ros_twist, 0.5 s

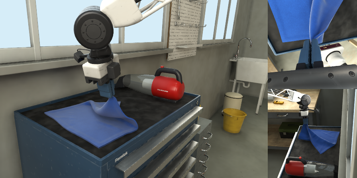R 589 367 1092, 5 -27 -96, 14 -95 28, 3. Camera 191 769 1267, 58 -77 -28, -79 -61 3

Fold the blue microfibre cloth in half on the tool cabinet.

twist: {linear: {x: -0.030, y: 0.078, z: -0.087}, angular: {x: -0.31, y: -0.09, z: 0.63}}
gripper: {position: 0.000}
